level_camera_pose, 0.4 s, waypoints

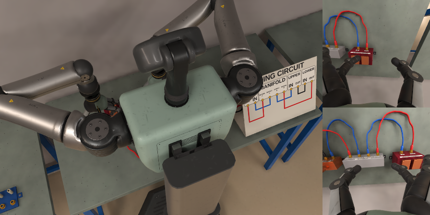R -49 1107 789, -1 100 1, -93 0 -37, 72, tips 0 -46 144, 23 102 129, 0 44 145, -23 102 130. L -298 1083 660, 0 100 1, -93 1 -37, 75, tips 0 46 144, 23 -102 129, 0 -46 146, -23 -103 129. Base. Camera 1372, -3 84 54, 100 4 0
R488777447499600501407500463072t500500500i500500500m500500500r500500500 L426771415500600501407501463075t500500500i500500500m500500500r500500500 B500500500

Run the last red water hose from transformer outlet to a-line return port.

R488777447499600501407500463078t500497501m500504501r500501499 L426771415500600501407500464079t500503501m500498501
